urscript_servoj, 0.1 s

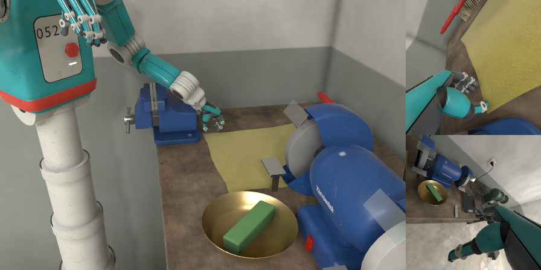R joints 99 48 -64 132 -103 105 -102, 293 -100 380, 0 0 -100, 100 0 0, 63, tips 10 -8 81, 14 69 82, 3 70 83, -8 70 80, -19 69 68. L joints -23 31 6 96 -6 -58 74, 205 349 14, -1 0 -100, -49 -87 0, 26, tips 10 -13 82, 14 -49 82, 2 -49 82, -8 -50 81, -18 -51 72. Torso joints 541. Camera 713 -398 492, -52 71 -48, 81 59 0
servoj([1.7200, 0.8341, -1.1248, 2.3019, -1.8014, 1.8281, -1.7829]) # right
rq_move(0) # right
set_thumb([0.010, -0.008, 0.081]) # right
set_index([0.014, 0.069, 0.082]) # right
set_middle([0.003, 0.070, 0.083]) # right
set_ring([-0.008, 0.070, 0.080]) # right
set_little([-0.019, 0.069, 0.068]) # right
servoj([-0.4092, 0.5332, 0.0999, 1.6702, -0.1006, -1.0096, 1.2987]) # left
rq_move(151) # left
set_thumb([0.010, -0.013, 0.082]) # left
set_index([0.014, -0.049, 0.082]) # left
set_middle([0.002, -0.049, 0.082]) # left
set_ring([-0.008, -0.050, 0.081]) # left
set_little([-0.018, -0.051, 0.072]) # left
set_torso([0.541])

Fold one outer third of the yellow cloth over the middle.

servoj([1.7199, 0.8332, -1.1253, 2.3005, -1.8020, 1.8280, -1.7834]) # right
servoj([-0.3878, 0.5188, 0.0885, 1.6227, -0.1189, -0.9815, 1.3046]) # left
rq_move(150) # left
set_middle([0.002, -0.049, 0.083]) # left
set_ring([-0.008, -0.049, 0.081]) # left
